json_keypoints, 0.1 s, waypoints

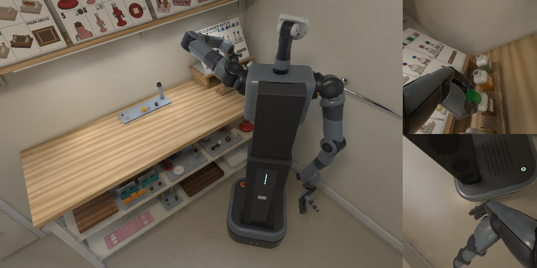R -119 -299 467, -80 -39 -46, 23 52 -82, 96, tips 17 -13 122, 29 106 123, 6 107 125, -18 107 121. L 599 263 1017, 0 0 -100, -98 18 0, 25, tips 17 -26 123, 26 -70 125, 6 -65 124, -14 -43 56. Base. Camera -935 98 1896, 68 20 -70, 21 -97 -8
{"right": {"points": [-23.6, -252.3, 522.8, -132.3, -329.0, 514.7, -106.1, -268.3, 419.4], "thumb": [16.9, -12.7, 122.0], "index": [29.1, 106.0, 123.5], "middle": [5.6, 106.9, 124.6], "ring": [-18.0, 106.8, 121.1]}, "left": {"points": [599.2, 263.1, 1136.6, 577.0, 267.1, 1016.6, 621.6, 259.2, 1016.6], "thumb": [16.6, -26.1, 123.0], "index": [25.6, -70.4, 125.1], "middle": [5.6, -65.5, 123.8], "ring": [-13.5, -42.6, 56.3]}, "base": [0.0, 0.0, 0.000]}

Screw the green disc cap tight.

{"right": {"points": [-23.7, -252.4, 522.5, -132.4, -329.1, 514.3, -106.2, -268.4, 419.0], "thumb": [16.8, -12.6, 122.0]}, "left": {"points": [599.3, 263.9, 1138.1, 576.7, 267.9, 1018.0, 622.2, 260.0, 1018.1], "thumb": [15.9, -24.9, 122.9], "index": [25.5, -69.5, 124.8], "middle": [5.6, -66.8, 123.7], "ring": [-13.4, -42.4, 56.5]}}
